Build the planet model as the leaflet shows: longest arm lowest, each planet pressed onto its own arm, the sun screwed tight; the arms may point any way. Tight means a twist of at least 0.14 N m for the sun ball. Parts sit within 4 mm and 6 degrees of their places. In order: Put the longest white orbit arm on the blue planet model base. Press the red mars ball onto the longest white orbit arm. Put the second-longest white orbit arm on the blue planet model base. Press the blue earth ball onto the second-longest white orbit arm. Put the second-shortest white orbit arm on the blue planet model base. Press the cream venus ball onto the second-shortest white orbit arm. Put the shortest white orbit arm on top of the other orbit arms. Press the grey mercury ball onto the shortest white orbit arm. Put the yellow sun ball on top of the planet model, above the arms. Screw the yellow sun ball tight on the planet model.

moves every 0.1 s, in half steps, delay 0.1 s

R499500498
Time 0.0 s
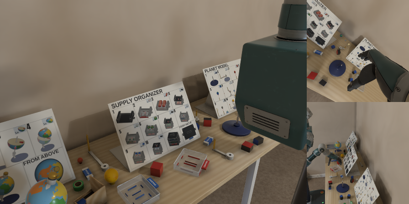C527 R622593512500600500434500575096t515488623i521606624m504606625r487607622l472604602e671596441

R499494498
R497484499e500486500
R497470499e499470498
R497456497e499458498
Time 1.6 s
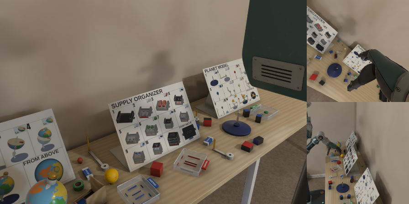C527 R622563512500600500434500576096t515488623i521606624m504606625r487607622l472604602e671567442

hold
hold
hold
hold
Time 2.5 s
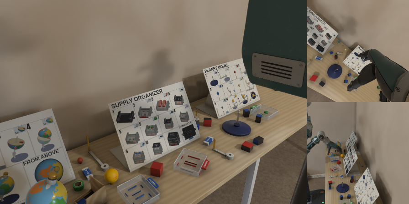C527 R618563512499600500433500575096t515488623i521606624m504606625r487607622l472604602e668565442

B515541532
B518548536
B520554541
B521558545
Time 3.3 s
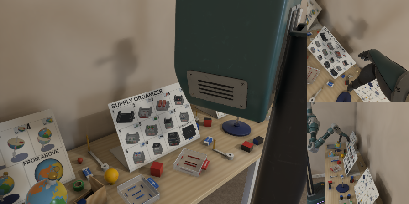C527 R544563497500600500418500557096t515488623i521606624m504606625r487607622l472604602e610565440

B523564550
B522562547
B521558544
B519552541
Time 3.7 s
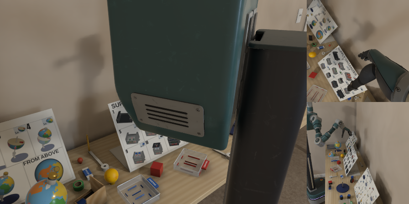C527 R499563478500600500410500544096t515488623i521606624m504606625r487607622l472604602e573565432

B517546536
B515539530
B512532524
B509523518
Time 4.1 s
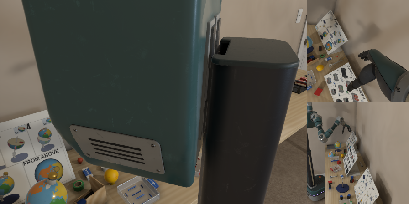C527 R469563460500600500406500534096t515488623i521606624m504606625r487607622l472604602e547565422

B506514512
B502506505
hold
hold
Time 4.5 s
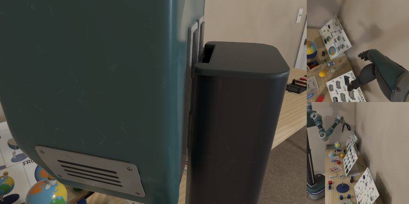C527 R458563453500600500405500531096t515488623i521606624m504606625r487607622l472604602e538565418

hold
hold
hold
hold
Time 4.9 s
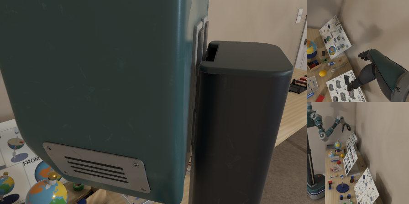C527 R459563453500600500405500531096t515488623i521606624m504606625r487607622l472604602e538565418

hold
hold
hold
Ri501500500r500492501l500499501
Ri502500500m501500500r500462496l502480507
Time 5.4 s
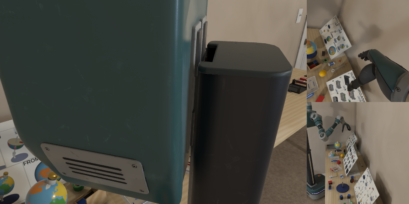C527 R459563453500600500405500531096t515488623i521606624m504606625r487606622l472604602e538565418

Rm502500500r502438471l505448498
Ri502500500r502448450l507439471
Rr503476452l505461452
Rl502488465
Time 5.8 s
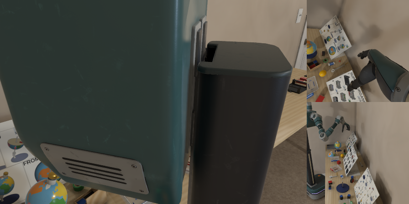C527 R459563453500600500405500531096t515488623i524605624m506606625r490541582l478542587e538565418

Rl500500484
hold
R499502496500502500500t500505501i500491501m500494500l500501497
R499508496500506500500t500511501i500486501m500489500
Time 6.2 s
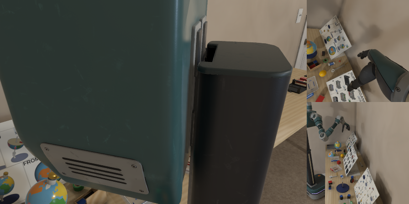C527 R459563453500600500405500531096t515488623i524605625m506606625r490540567l478538561e538565418

R496518495500512500500t500511501i500487500m500488500
R492530494500520500500t500513500i500489500m500488500
R488544495500526500500t500512500i500488500m500488500
R486556496500532500500t500512500i500488500m500488500
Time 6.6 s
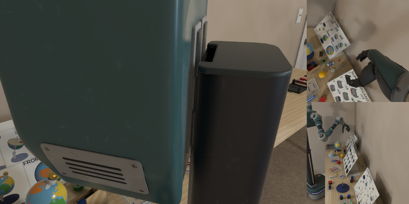C527 R458568453500600500409500542071t515503624i524587625m506590625r490540567l478539560e539567416

R486564494502536499500t500511500i500495500m500489500
R485566492502538499500t500504500i500497500m501495500
R485568492500536500500t500503500m501497500
R485572492501536502500t500502500i500497500m500498500r500500499
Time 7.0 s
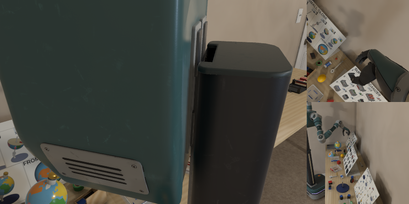C527 R455582452500600500423501564050t515514624i524578625m506579625r490540567l478539560e540572410

R483574493503536501500t501513498i499492499m500493498r500500498l501500498
R483576493502536499500t500501500i500499500m500499500r499500500l501500500
R481576493500538500500i500503500r500500501
R481576491500538500500t499495501m500503501l500500501
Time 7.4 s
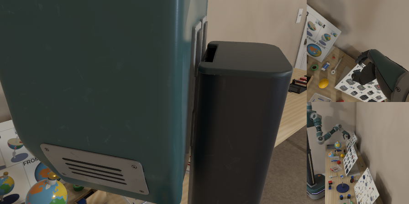C527 R452598451500600500443500582040t515520624i524574625m507575625r490540566l479539559e538579404

R481576491500536500500i500502500
R482576491500536500500
R483574493502538499500e463536470
R481572493502538499500
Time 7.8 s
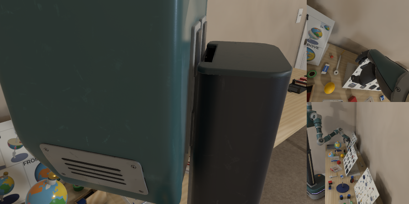C527 R448615450500600499468501595046t515516625i524577625m507577625r490540566l479539560e531588397

R484572495500536500500
R486570496500536500500
R491566499502536499500
R493562498502536499500
